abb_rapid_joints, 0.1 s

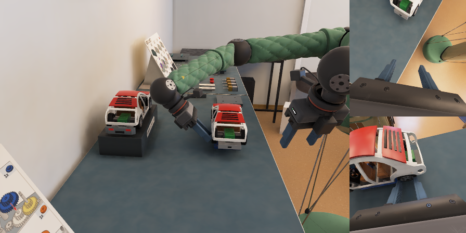R joints 86 -21 -96 53 -50 104 63, 594 434 908, -69 -13 -71, -22 97 3, 30. L joints 102 125 -87 130 114 -88 -53, 338 632 1025, 22 -38 -90, -87 -50 0, 60. Torso joints 602. Camera 418 1312 1336, 29 -88 -38, -95 -32 1
T_ROB_R: MoveAbsJ [86.1,-21.0,-95.9,53.0,-50.0,103.7,63.5], vmax, fine, tool0;
T_ROB_R: g_MoveTo 30.1;
T_ROB_L: MoveAbsJ [101.7,124.5,-87.0,129.6,113.6,-88.3,-52.6], vmax, fine, tool0;
T_ROB_L: g_MoveTo 59.6;
Set_torso [602.0];

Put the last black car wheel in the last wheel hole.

T_ROB_R: MoveAbsJ [86.1,-21.1,-95.9,52.5,-49.8,104.3,63.1], vmax, fine, tool0;
T_ROB_R: g_MoveTo 30.0;
